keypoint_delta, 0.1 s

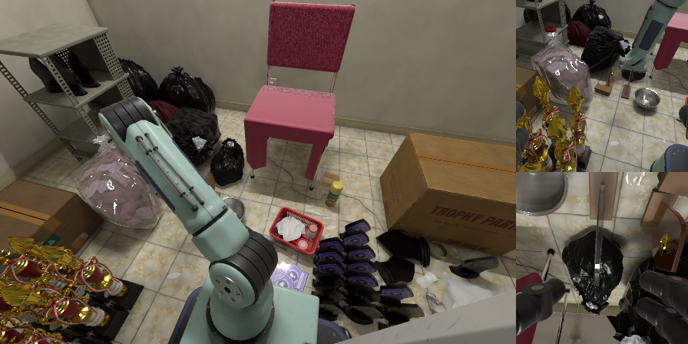R -309 817 686, 17 71 68, -97 0 25, 75, tips 0 -50 177, 15 48 178, -15 48 178. L -521 412 30, 3 52 85, 99 -13 4, 152, tips 0 92 177, 15 -91 178, -15 -91 178. Camera 1095, 0 74 67, 100 0 0

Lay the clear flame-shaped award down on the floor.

R501503501495499501504499499t500501500i500500500m500500500
